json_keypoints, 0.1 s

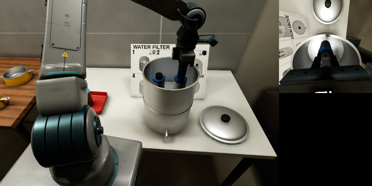R 463 -231 277, 0 0 -100, -98 -18 0, 27. Base. Camera -96 -194 679, 71 18 -68, 21 -98 -4
{"arm": {"points": [462.7, -231.3, 396.6, 486.1, -226.7, 276.6, 439.4, -235.1, 276.6]}, "base": [0.0, 0.0, 0.000]}

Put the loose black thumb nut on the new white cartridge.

{"arm": {"points": [463.1, -232.5, 394.5, 483.2, -237.7, 274.6, 443.5, -226.5, 274.5]}, "base": [-0.1, 0.0, 0.000]}
